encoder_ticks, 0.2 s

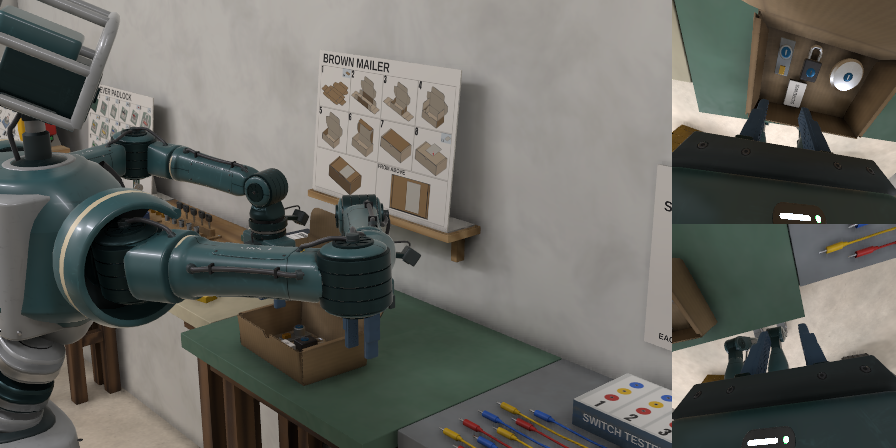R joints 97 64 -98 117 92 -87 56, 399 -271 140, 0 0 -100, -6 -100 0, 40. L joints 90 23 -96 95 89 -84 68, 458 58 106, 1 0 -100, -5 -100 0, 43. Torso joints 373. Base. Camera -481 -1338 768, 59 75 -30, 78 -62 -2
3152,2777,930,3384,3094,1062,2689,40,3074,2314,951,3124,3064,1095,2826,43,373,0,0,2048

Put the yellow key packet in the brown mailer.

3153,2777,931,3384,3094,1061,2689,40,3077,2393,958,3146,3065,1087,2792,43,373,0,0,2048
